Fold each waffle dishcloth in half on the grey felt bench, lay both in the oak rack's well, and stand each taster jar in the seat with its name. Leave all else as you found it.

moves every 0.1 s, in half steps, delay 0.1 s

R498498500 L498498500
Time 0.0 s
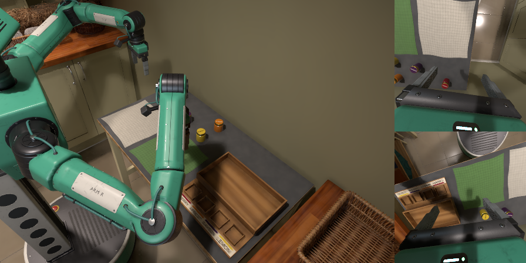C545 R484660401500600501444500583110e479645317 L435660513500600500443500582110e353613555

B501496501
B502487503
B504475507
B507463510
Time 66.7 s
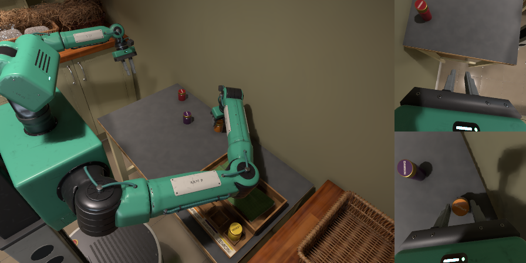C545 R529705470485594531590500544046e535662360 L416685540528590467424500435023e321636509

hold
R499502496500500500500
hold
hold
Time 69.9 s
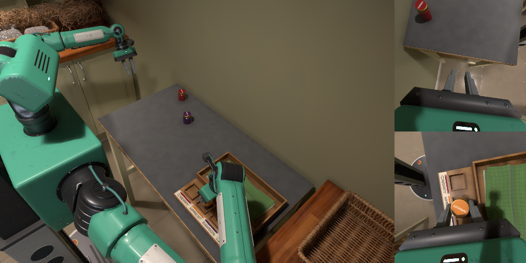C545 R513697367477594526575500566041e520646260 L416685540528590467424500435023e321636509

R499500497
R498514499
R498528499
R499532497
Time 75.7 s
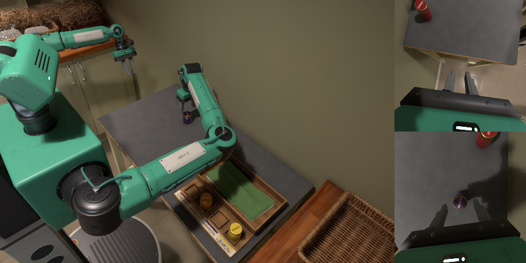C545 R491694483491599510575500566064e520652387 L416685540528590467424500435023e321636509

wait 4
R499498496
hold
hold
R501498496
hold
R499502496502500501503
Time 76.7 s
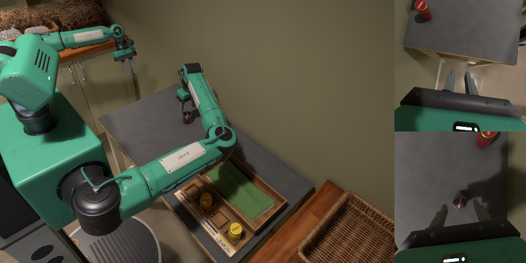C545 R492694483491599510575500566064e520652387 L416685540528590467424500435023e321636509

R497522495
R498544493500500500491
R498554493
R499546496501500498488
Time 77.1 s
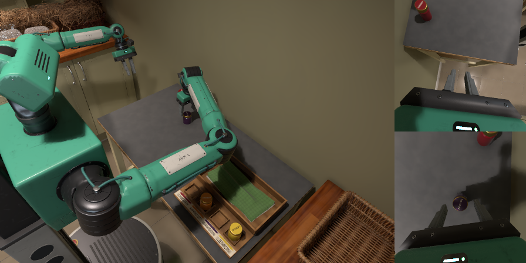C545 R491699482491599510575500566058e521654386 L416685540528590467424500435023e321636509

R499528496
R499510497500500500484
R499500497
R499502497
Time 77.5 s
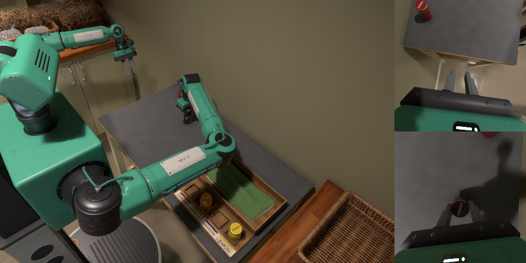C545 R491706482491599510575500566041e520658386 L416685540528590467424500435023e321636509

hold
hold
R499474497
R501444496
R503416490
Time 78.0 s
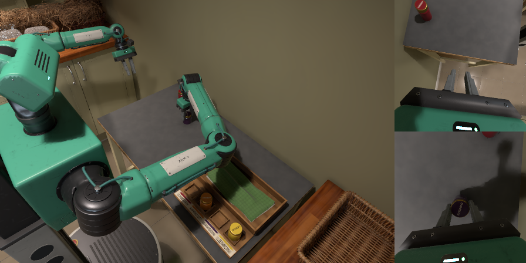C545 R491705482491599510575500566041e520657386 L416685540528590467424500435023e321636509

R505412478
R512430449
R521462421
R527484401
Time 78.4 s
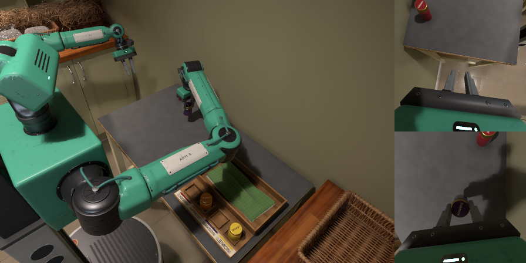C545 R492688477491599510575500566041e524649383 L415685540528590467424500435023e321636509

R527496395
R526500391
R525498393
R527498393
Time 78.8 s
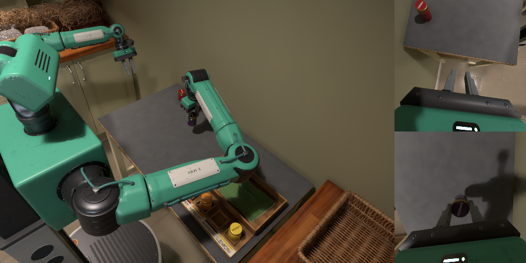C545 R498687456491599511575499566041e535650364 L416685540528590467424500435023e321636509

R527498395
R525500393
R525500393
R527500395
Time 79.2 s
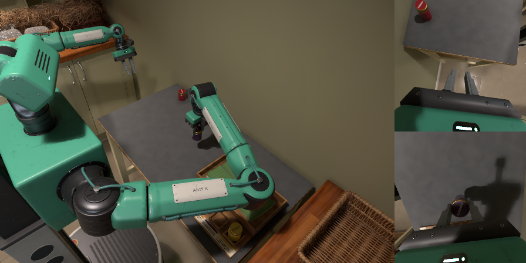C545 R504686433491599511575499566041e542651342 L416685540528590467424500435023e321636509

R527498393
R527498395
R527500395
R525500393
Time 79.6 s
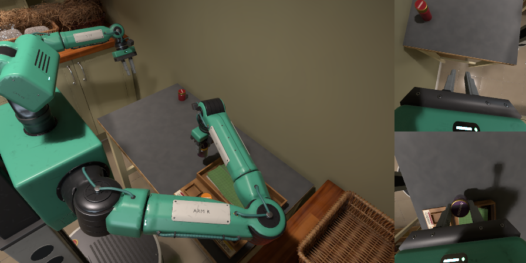C545 R510686411492599511575499566041e543652318 L416685540528590467424500435023e321636509

R525498393
R527498395
R527498395
R527498395
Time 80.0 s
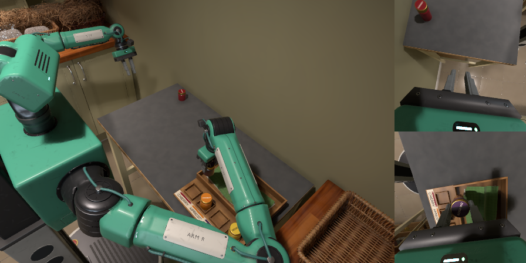C545 R516686388491599511575499566041e538650293 L416685540528590467424500435023e321636509

R527498395
R526500397
R523502400
R520516416
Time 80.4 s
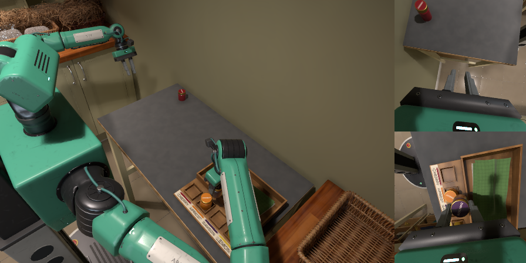C545 R522687366491599511575500566041e527646268 L416685540528590467424500435023e321636509

R515534440
R508546469
R501546490
R499528497
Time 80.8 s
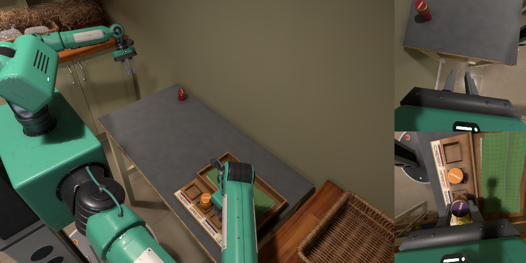C545 R525695353491599510575500566041e516643255 L416685540528590467424500435023e321636509

hold
hold
hold
hold
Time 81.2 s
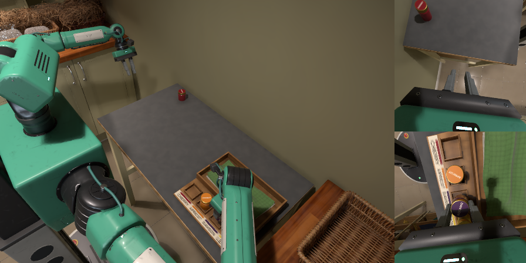C545 R525697353491599510575500566041e516643255 L416685540528590467424500435023e321636509

hold
R497498501
R499498502
hold
hold
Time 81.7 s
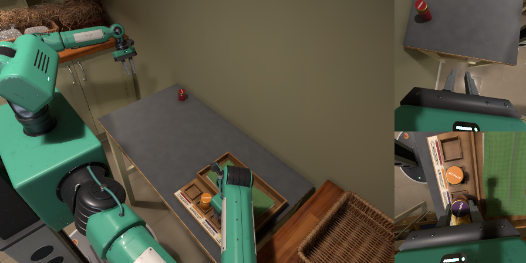C545 R525697353491599510575500566041e517643255 L416685540528590467424500435023e321636509

hold
R497514497
R497530497
R497534497
R498528499
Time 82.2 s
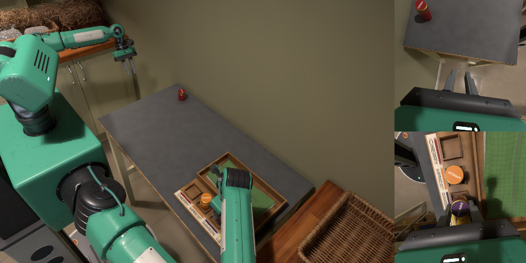C545 R525701353491599510575500566041e517644255 L416685540528590467424500435023e321636509

R498516499
hold
hold
R501502498
R501506498
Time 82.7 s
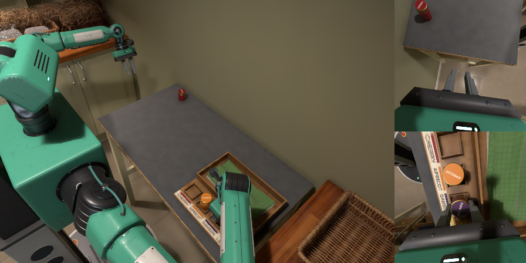C545 R525705353491599510575500566041e517644255 L416685540528590467424500435023e321636509

hold
hold
hold
R501506498500500500515
R501506498500500500512
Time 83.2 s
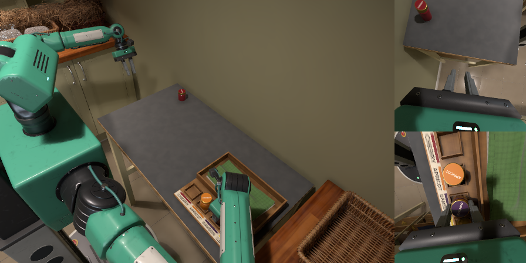C545 R525705353491599510575500566041e517644255 L416685540528590467424500435023e321636509

hold
hold
R496484499
R498458499
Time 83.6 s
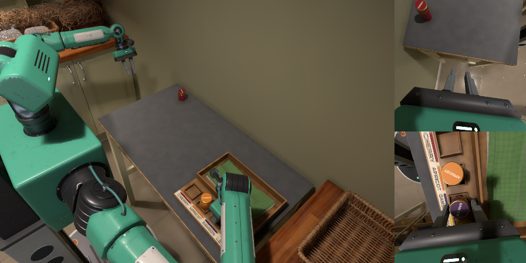C545 R525705353491599510575500566053e517644255 L416685540528590467424500435023e321636509

R498442506502502501500
R495442517
R489458541502506501500
R482480572504510501500e552518562
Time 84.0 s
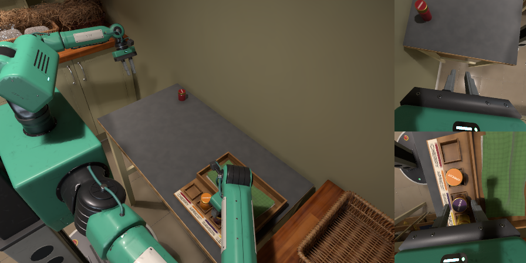C545 R524695355491599511576499565053e518644256 L416685540528590467424500435023e321636509

R477496593508512502504
R474500603508512502500
R475500601508512502500
R475500601508512502500
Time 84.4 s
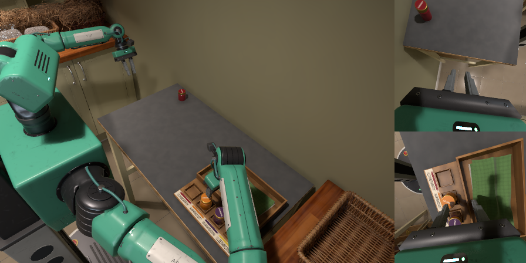C545 R520693373491598516581498558057e529649272 L416685540528590467424500435023e321636509

R472500602508514502500
R472500602508514502500
R474500603508512500500e530516606
R475500601508512500500e523512600
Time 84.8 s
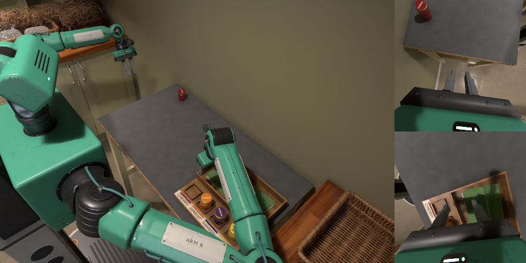C545 R514693396491597521587497550057e538655294 L416685540528590467424500435023e321636509

R474498603508514502500
R475500601508514502500
R477502600508512500500
R477500600510512501500
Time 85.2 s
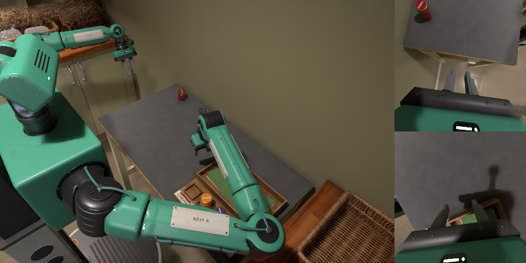C545 R509693419491596527591497541057e542657317 L416685540528590467424500435023e321636509

R475498601510514503505
R475498601508514502500
R476498602508514500500
R476500602508514500497
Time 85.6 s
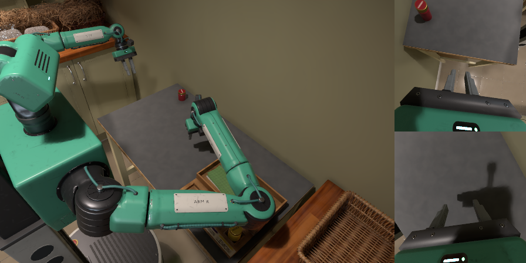C545 R503693444493594533595496531062e540661343 L416685540528590467424500435023e321636509

R476500602508512502500
R476498602510512503500
R478498602510514501500
R479498600508514500500
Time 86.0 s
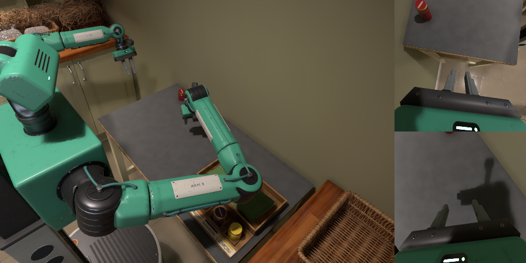C545 R498694464494592538597497522059e535662358 L416685540528590467424500435023e321636509

R477498600508512500500
R477498600510512501500
R478498602510514501503
R479498600508514502500
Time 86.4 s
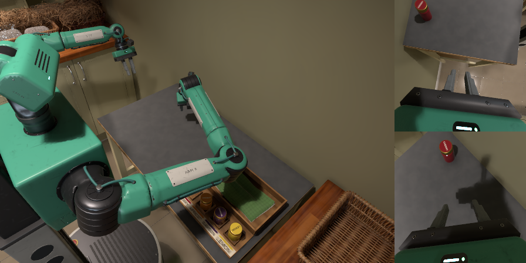C545 R492694489498590544599497511059e524661381 L416685540528590467424500435023e321636509

R479498600508514502500
R479498600508514500500
R479498600510514501500
R480496598510512501500
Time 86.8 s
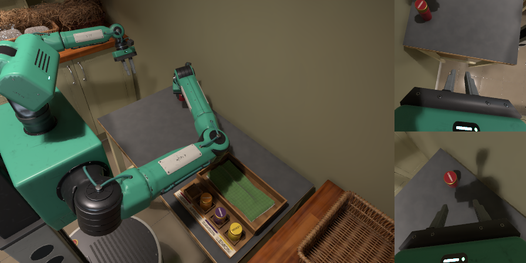C545 R488694509500588548600499502062e513660394 L416685540528590467424500435023e321636509

R483496587508510500504
R487498569506510500500
R494498540504508499497
R500496515
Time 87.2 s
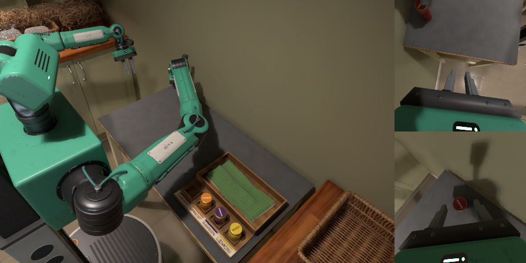C545 R483694528503586551600500494066e496656408 L415685540528590467424500435023e321636509

hold
hold
hold
hold
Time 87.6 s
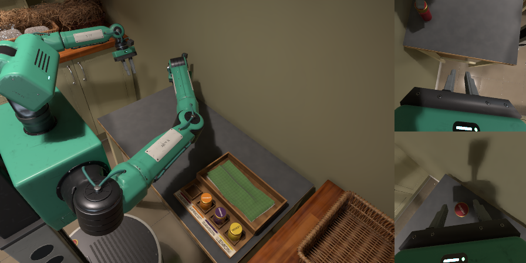C545 R483694530504585552600500492063e494655409 L416685540528590467424500435023e321636509

hold
hold
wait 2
R500496494
hold
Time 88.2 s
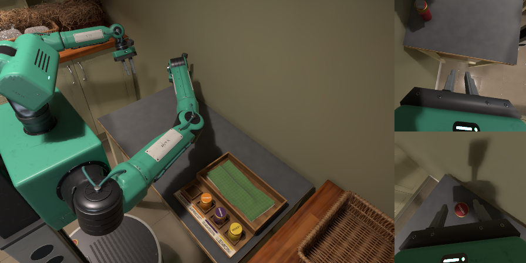C545 R483694531504585552600500493063e494655409 L416685540528590467424500435023e321636509

hold
hold
R498522493
R497544489502500501495
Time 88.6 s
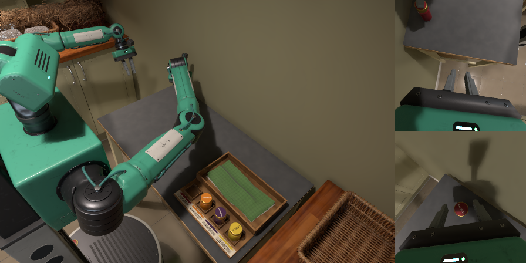C545 R483694530504585552600500493063e494656409 L416685540528590467424500435023e321636509

R499554491
R498546493500500500488
R497528495
R499510497500500500484
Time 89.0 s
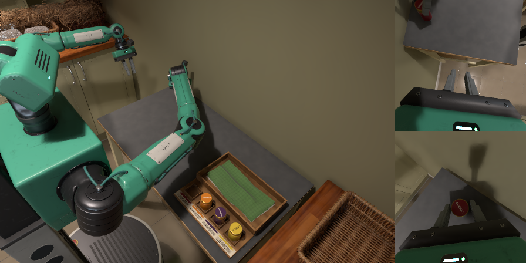C545 R483704529504585553600500492046e495661407 L416685540528590467424500435023e321636509

R501500498
R499500497
hold
hold
R499472496
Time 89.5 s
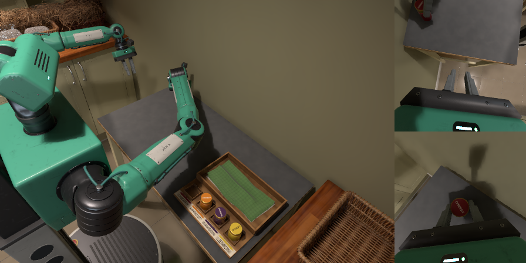C545 R483706529504585553600500492041e494662407 L416685540528590467424500435023e321636509

R501442496
R502416488500498500500
R501410475500496500500
R507432444500492500500
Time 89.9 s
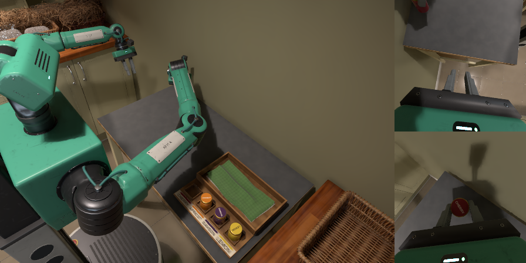C545 R483693528504585553600500493041e497657407 L416685540528590467424500435023e321636509

R510466415500488500500
R514486395499484502500
R513494391499482502500
R512500388499482502500
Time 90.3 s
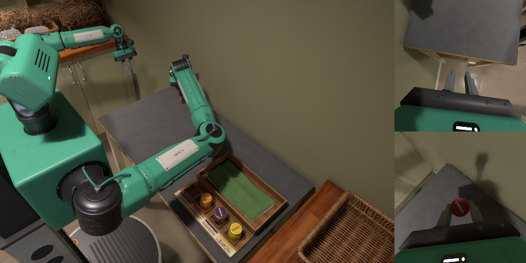C545 R485686510499585553600500503041e512656395 L416685540528590467424500435023e321636509

R510500388499484502500
R512500388498484499500
R513498387498482499500
R512498388499482502500
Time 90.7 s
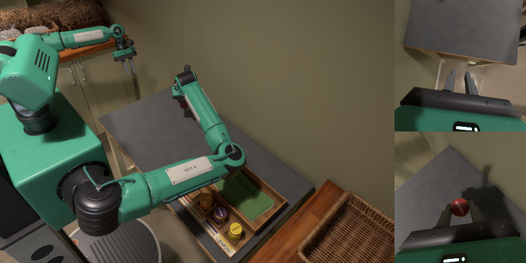C545 R488686484492585552599499517041e529661371 L416685540528590467424500435023e321636509

R512500388499482502500
R512500388499482502500
R512498388497484501500
R512500388497484501500
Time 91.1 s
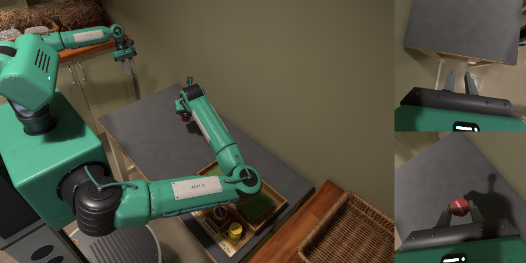C545 R491686463486585551596500527041e536663355 L416685540528590467424500435023e321636509

R512500388500482500500
R513500387500482500500
R513500387499482502500
R515498387499482502500
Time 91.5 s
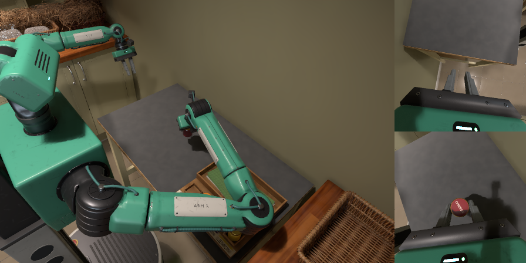C545 R493686440480585549592499539041e541664333 L416685540528590467424500435023e321636509

R512498388499484502500
R512498388500484500500
R512500388498482499500
R514500389498482499500
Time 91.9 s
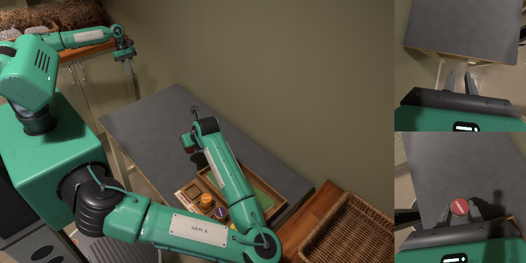C545 R496686416474585546587499550041e540662308 L416685540528590467424500435023e321636509

R514498389499482502500
R512498388499484502500
R511502392499484502500
R510516409500486500500
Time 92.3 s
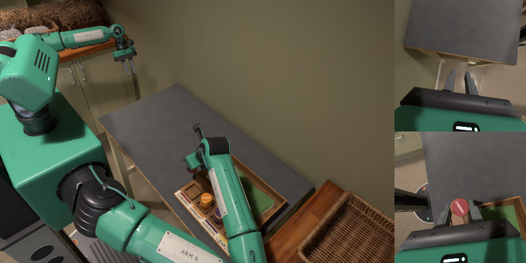C545 R499686393468585542580500560041e533657282 L416685540528590467424500435023e321636509

R508534433500490500500
R505546464
R502548486
R499530496500498500500
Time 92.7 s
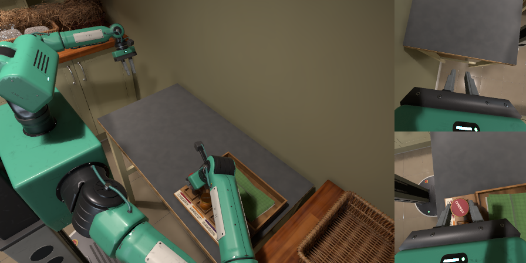C545 R500694381466585540576500565041e525652266 L416685540528590467424500435023e321636509

R499508497
hold
hold
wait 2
R499500502
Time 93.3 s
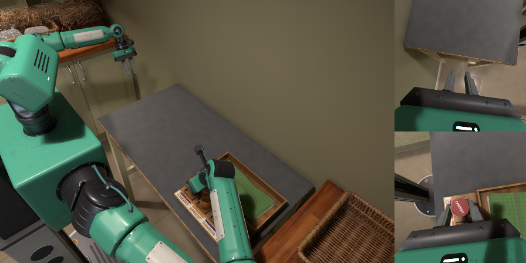C545 R501697381465585540575500566041e524653266 L416685540528590467424500435023e321636509

hold
hold
hold
R498514499
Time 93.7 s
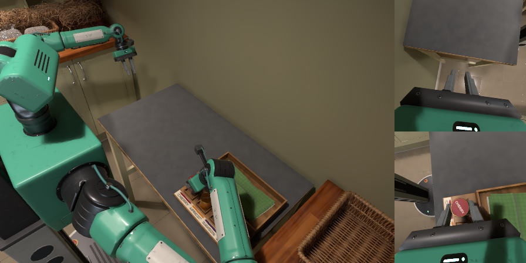C545 R501697381465585540575500566041e525653266 L416685540528590467424500435023e321636509

R496528501
R497532501
R498528499
R499518497
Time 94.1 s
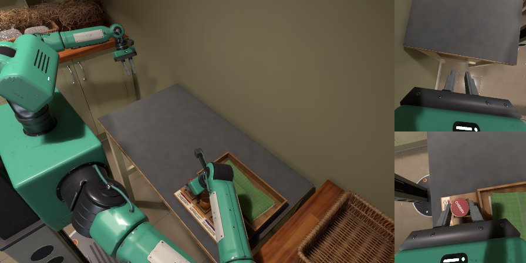C545 R500702381465585540575500566041e525655267 L416685540528590467424500435023e321636509

hold
hold
hold
R498502499
R498504499
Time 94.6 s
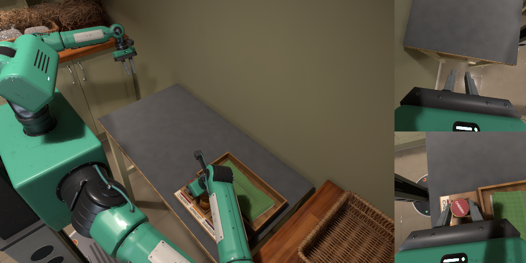C545 R500704381466585540575500566041e525655267 L416685540528590467424500435023e321636509

R498504499
hold
hold
R498506499499500502514
R498506499499500502512
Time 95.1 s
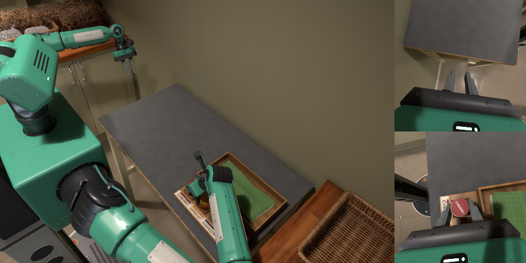C545 R500704381466585540575500566045e525655266 L416685540528590467424500435023e321636509

hold
hold
R499482497
R499458497
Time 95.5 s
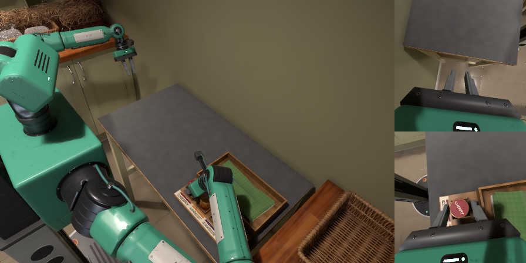C545 R500705382465585540575500566053e525656267 L416685540528590467424500435023e321636509

R500434508e512484510
R499418523
R499416544
R498422560
